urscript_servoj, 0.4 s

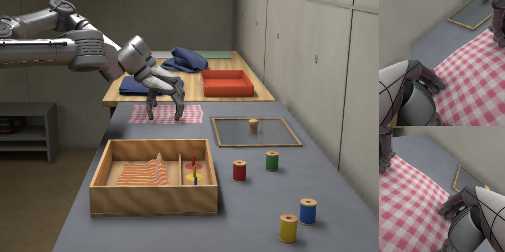R joints 97 -2 -92 71 58 -76 103, 638 270 16, 1 0 -100, 100 -2 1, 69, tips 12 8 134, 25 94 135, 7 94 135, -11 94 131. L joints 67 89 -87 113 53 -39 61, 642 445 16, 1 0 -100, -100 2 -1, 69, tips 12 -9 134, 25 -93 136, 7 -94 135, -11 -94 132. Torso joints 600. Base. Camera 692 -1439 480, 2 96 -28, 100 -2 0
servoj([1.6922, -0.0274, -1.6053, 1.2477, 1.0162, -1.3217, 1.7954]) # right
rq_move(85) # right
set_thumb([0.012, 0.008, 0.134]) # right
set_index([0.025, 0.094, 0.135]) # right
set_middle([0.007, 0.094, 0.135]) # right
set_ring([-0.011, 0.094, 0.131]) # right
servoj([1.1699, 1.5468, -1.5192, 1.9713, 0.9238, -0.6744, 1.0606]) # left
rq_move(86) # left
set_thumb([0.012, -0.009, 0.134]) # left
set_index([0.025, -0.093, 0.136]) # left
set_middle([0.007, -0.094, 0.135]) # left
set_ring([-0.011, -0.094, 0.132]) # left
set_torso([0.600])
set_base([0.000, 0.000, 0.0000])

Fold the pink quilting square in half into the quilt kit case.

servoj([1.6914, -0.0287, -1.6071, 1.2423, 1.0178, -1.3178, 1.7916]) # right
rq_move(103) # right
set_thumb([0.013, 0.013, 0.134]) # right
set_index([0.025, 0.089, 0.135]) # right
set_middle([0.007, 0.089, 0.135]) # right
set_ring([-0.011, 0.089, 0.131]) # right
servoj([1.1709, 1.5412, -1.5201, 1.9623, 0.9304, -0.6727, 1.0554]) # left
rq_move(104) # left
set_thumb([0.013, -0.013, 0.134]) # left
set_index([0.025, -0.089, 0.136]) # left
set_middle([0.007, -0.089, 0.135]) # left
set_ring([-0.011, -0.089, 0.132]) # left
set_base([0.000, 0.000, -0.0001])
